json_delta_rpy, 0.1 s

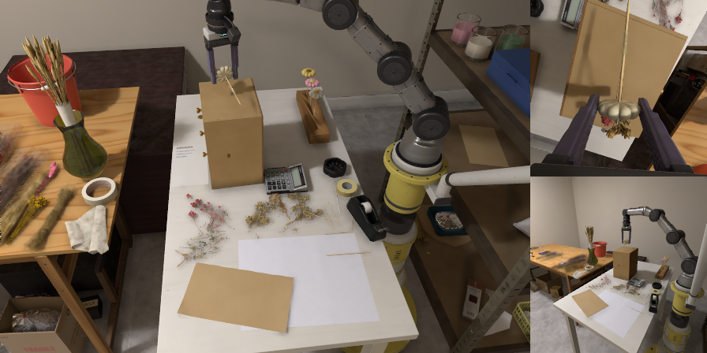R 522 -187 317, 0 1 -100, 95 30 0, 51. Camera 522 812 896, -8 -71 -70, -99 11 0

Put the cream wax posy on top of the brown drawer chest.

{"arm": {"position": {"x": -0.2, "y": -5.4, "z": -9.4}, "rotation": {"roll": 0.1, "pitch": 0.0, "yaw": -0.2}, "grip": 0.57}}
